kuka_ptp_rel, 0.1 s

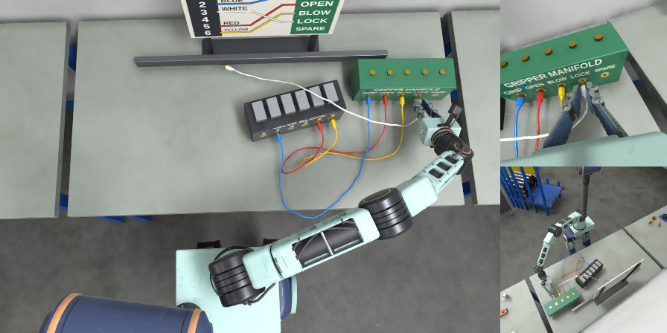R joints 70 70 12 57 -127 -44 -105, 525 -590 68, 77 -2 -64, -2 -100 1, 14. Torso joints 425. Base. Camera 77 -34 1352, 20 -1 -98, -3 -100 0

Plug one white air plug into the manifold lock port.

PTP_REL {A1 -0.57, A2 0.34, A3 -0.30, A4 -0.94, A5 -0.13, A6 -0.17, A7 0.77}
GRIP(0.2)
